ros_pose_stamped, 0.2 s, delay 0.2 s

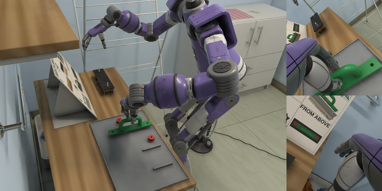R 556 -234 137, 10 2 -99, 96 27 10, 96, tips 15 -12 123, 21 106 124, 4 106 125, -13 107 122. L 396 336 72, 0 0 -100, -25 97 0, 13, tips 15 -32 124, 24 -60 125, 6 -59 125, -10 -40 60. Base. Camera 484 1176 791, -13 -81 -58, -99 13 4
right_pose: {position: {x: 0.5564, y: -0.2342, z: 0.1374}, orientation: {x: 0.604, y: 0.796, z: 0.040, w: 0.032}}
right_gripper: {position: 0.0960}
right_thumb: {thumb_x: 0.0150, thumb_y: -0.0120, thumb_z: 0.1231}
right_index: {index_x: 0.0211, index_y: 0.1057, index_z: 0.1242}
right_middle: {middle_x: 0.0040, middle_y: 0.1062, middle_z: 0.1253}
right_ring: {ring_x: -0.0125, ring_y: 0.1067, ring_z: 0.1216}
left_pose: {position: {x: 0.3963, y: 0.3359, z: 0.0724}, orientation: {x: -0.124, y: 0.992, z: 0.001, w: 0.002}}
left_gripper: {position: 0.0125}
left_thumb: {thumb_x: 0.0153, thumb_y: -0.0320, thumb_z: 0.1240}
left_index: {index_x: 0.0238, index_y: -0.0596, index_z: 0.1251}
left_middle: {middle_x: 0.0059, middle_y: -0.0594, middle_z: 0.1252}
left_ring: {ring_x: -0.0100, ring_y: -0.0403, ring_z: 0.0604}
base: {forward: 0.0000, left: 0.0000, turn_left: 0.000}

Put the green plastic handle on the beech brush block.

right_thumb: {thumb_x: 0.0149, thumb_y: -0.0119, thumb_z: 0.1231}
right_index: {index_x: 0.0211, index_y: 0.1056, index_z: 0.1242}
right_middle: {middle_x: 0.0039, middle_y: 0.1062, middle_z: 0.1253}
right_ring: {ring_x: -0.0126, ring_y: 0.1067, ring_z: 0.1216}
left_pose: {position: {x: 0.3971, y: 0.3354, z: 0.0836}, orientation: {x: -0.123, y: 0.992, z: 0.001, w: 0.001}}
left_gripper: {position: 0.0000}
left_thumb: {thumb_x: 0.0161, thumb_y: -0.0437, thumb_z: 0.1210}
left_index: {index_x: 0.0230, index_y: -0.0542, index_z: 0.1239}
left_middle: {middle_x: 0.0060, middle_y: -0.0540, middle_z: 0.1229}
left_ring: {ring_x: -0.0101, ring_y: -0.0417, ring_z: 0.0571}
base: {forward: -0.0001, left: 0.0001, turn_left: 0.000}
